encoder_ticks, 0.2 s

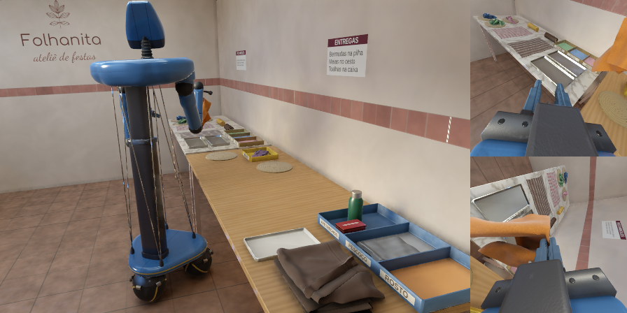R joints -12 30 125 9 -93 -94, 635 -62 444, 82 33 -47, 43 18 88, 6. L joints 26 -9 142 39 -75 -30, 493 266 317, 90 -24 -37, -26 -97 0, 29. Torso joints 711. Base. Camera -1830 -1195 720, 91 32 -28, 32 -95 -4
1911,2385,3470,2149,992,973,6,2344,1944,3664,2493,1196,1708,29,711,0,0,2048

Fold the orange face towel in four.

1912,2377,3469,2149,1000,971,7,2344,1937,3658,2495,1205,1699,29,735,0,0,2048
